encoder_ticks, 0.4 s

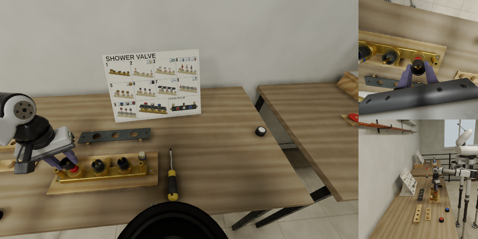R joints -110 98 79 119 78 96 146, 510 311 122, 0 0 -100, -39 92 0, 30. Torso joints 587. Base. Head -6 47. Camera 249 -8 559, 68 -7 -73, -10 -100 0
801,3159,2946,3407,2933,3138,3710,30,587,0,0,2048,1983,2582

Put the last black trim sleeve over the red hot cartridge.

800,3156,2950,3410,2937,3135,3709,24,587,0,0,2048,1983,2582
